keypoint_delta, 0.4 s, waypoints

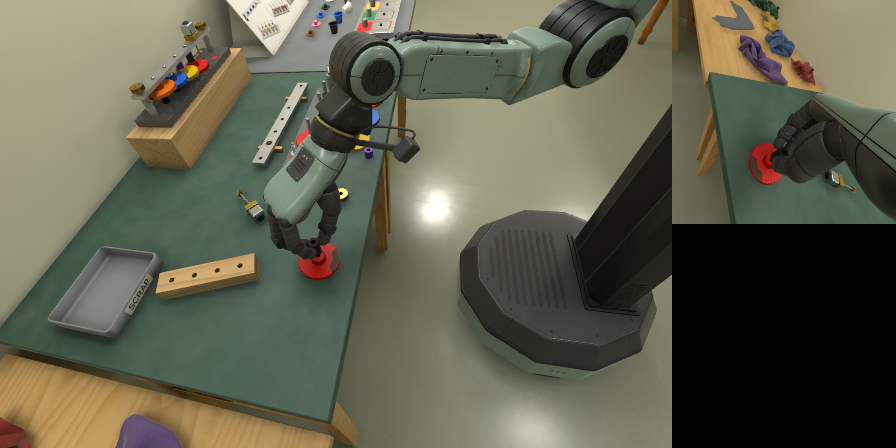R -99 430 306, -4 100 -3, -85 -5 -53, 10, tips 19 41 148, 30 70 150, 8 70 150, -14 49 74. Base. Camera 1310, -12 78 61, 99 15 0

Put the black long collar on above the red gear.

R501474532492500494509501505t500504499i500499499m500498499r500499501 B500500500
